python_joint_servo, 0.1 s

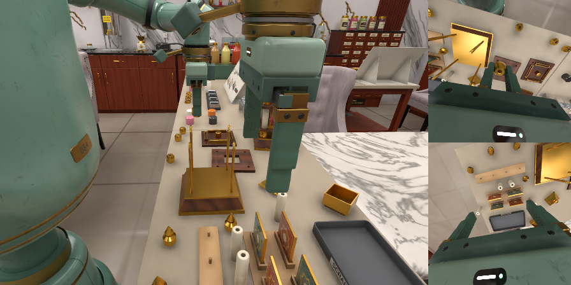R joints 108 28 -112 111 -107 86 -126, 399 -99 257, 0 0 -100, 0 100 0, 110. L joints 66 64 -79 132 106 -106 101, 324 254 189, 0 0 -100, 0 100 0, 24. Torso joints 455. Base. Camera 325 -337 386, 7 89 -44, 100 -7 2
right.servo_j([1.879, 0.488, -1.946, 1.932, -1.870, 1.496, -2.197])
right.gripper.move(0.110)
left.servo_j([1.147, 1.111, -1.377, 2.297, 1.852, -1.856, 1.760])
left.gripper.move(0.024)
torso.move(0.455)
base.move(0.000, 0.000, 0.000)

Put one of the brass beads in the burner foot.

right.servo_j([1.879, 0.489, -1.946, 1.932, -1.869, 1.496, -2.198])
left.servo_j([1.231, 0.985, -1.392, 2.244, 1.939, -1.931, 1.863])
left.gripper.move(0.019)
